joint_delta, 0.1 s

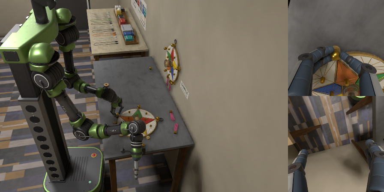R joints 20 18 101 -38 -101 -123, 520 -450 972, 0 0 -100, 0 100 0, 126, tips 0 -75 146, 12 74 147, -12 74 147. L joints -34 -12 111 -38 -87 -108, 389 92 833, 0 0 -100, 77 64 0, 14, tips 0 16 145, 12 -13 146, -12 -16 145. Torso joints 668. Base. Camera 487 -1216 2110, 6 76 -64, 100 -4 4

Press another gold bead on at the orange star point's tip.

R500501499500500500500t500500500i500500500m500500500 L500501494500503502486t500489496i500508496m500512496 B500500500
